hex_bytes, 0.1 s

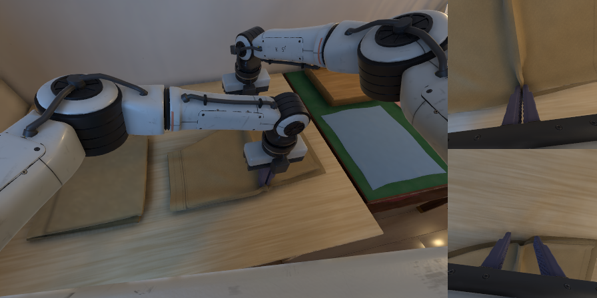R 60 495 501, -2 100 10, 97 0 22, 52. L 113 508 253, 1 100 0, 98 -1 21, 5. Base. Head -6 54. Camera 1309, 0 81 58, 100 0 0

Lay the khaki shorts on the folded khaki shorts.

80D7FF7FE80F80177497A800800800800800800F77800800800800800
